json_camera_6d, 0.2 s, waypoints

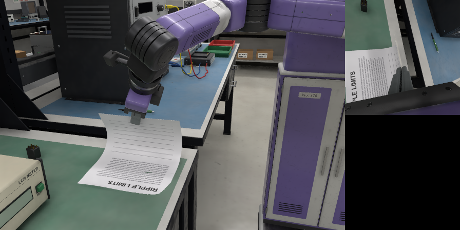R -91 8 753, -21 52 83, 20 -80 56, 2. Camera 1256, -1 -92 -38
{"arm": {"position": [-0.091, 0.008, 0.753], "rotation": [-0.957, -0.284, -0.059, 0.204, -0.803, 0.560], "gripper": 0.002}}

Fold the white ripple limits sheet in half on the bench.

{"arm": {"position": [-0.096, 0.018, 0.739], "rotation": [-0.964, -0.252, -0.078, 0.187, -0.862, 0.471], "gripper": 0.000}}
